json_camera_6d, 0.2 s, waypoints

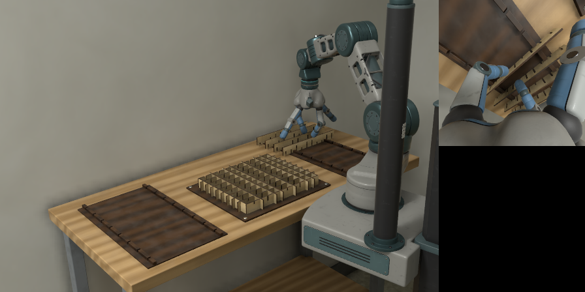R 315 -53 2028, 5 93 37, -60 -27 75, 25, tips 0 -22 157, 124 0 138, 0 22 158, -124 0 138. Base. Camera 776, -4 -93 -37
{"arm": {"position": [0.315, -0.053, 2.028], "rotation": [-0.795, 0.259, -0.548, -0.604, -0.268, 0.750], "gripper": 0.025, "thumb": [0.000, -0.022, 0.157], "index": [0.124, 0.000, 0.138], "middle": [0.000, 0.022, 0.158], "ring": [-0.124, 0.000, 0.138]}, "base": [0.000, 0.000, 0.000]}

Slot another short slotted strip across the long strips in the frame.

{"arm": {"position": [0.316, -0.043, 2.032], "rotation": [-0.795, 0.259, -0.548, -0.605, -0.268, 0.750], "gripper": 0.015, "thumb": [0.000, -0.017, 0.157], "index": [0.123, 0.000, 0.138], "middle": [0.000, 0.017, 0.158], "ring": [-0.124, 0.000, 0.138]}, "base": [0.000, 0.000, 0.000]}
